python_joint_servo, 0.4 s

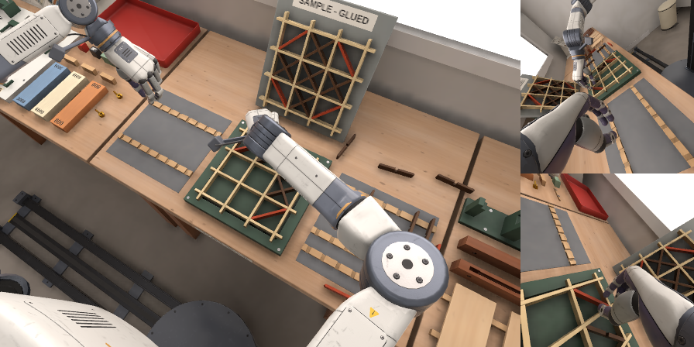R joints 88 16 -100 85 61 -45 44, 616 72 51, 6 5 -100, 78 63 8, 5, tips 15 32 124, 16 61 125, 7 44 71, -10 40 65, -22 39 59. L joints 90 62 -87 76 125 -83 -76, 550 349 138, 0 0 -100, -2 100 0, 17, tips 15 -31 124, 24 -62 125, 6 -62 125, -10 -40 66, -21 -39 59. Torso joints 655. Camera 262 -197 740, 36 27 -89, 52 -85 -5
right.servo_j([1.529, 0.288, -1.740, 1.485, 1.064, -0.790, 0.762])
right.gripper.move(0.005)
right.move_thumb(0.015, 0.032, 0.124)
right.move_index(0.016, 0.061, 0.125)
right.move_middle(0.007, 0.044, 0.071)
right.move_ring(-0.010, 0.040, 0.065)
right.move_little(-0.022, 0.039, 0.059)
left.servo_j([1.577, 1.075, -1.520, 1.328, 2.188, -1.455, -1.321])
left.gripper.move(0.017)
left.move_thumb(0.015, -0.031, 0.124)
left.move_index(0.024, -0.062, 0.125)
left.move_middle(0.006, -0.062, 0.125)
left.move_ring(-0.010, -0.040, 0.066)
left.move_little(-0.021, -0.039, 0.059)
torso.move(0.655)

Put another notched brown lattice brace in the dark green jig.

right.servo_j([1.574, 0.447, -1.741, 1.526, 1.102, -0.808, 0.770])
right.move_index(0.015, 0.061, 0.125)
right.move_middle(0.006, 0.043, 0.073)
right.move_ring(-0.010, 0.040, 0.066)
right.move_little(-0.021, 0.039, 0.059)
left.servo_j([1.582, 1.075, -1.519, 1.326, 2.189, -1.461, -1.318])
left.gripper.move(0.016)
left.move_index(0.024, -0.063, 0.125)
torso.move(0.652)
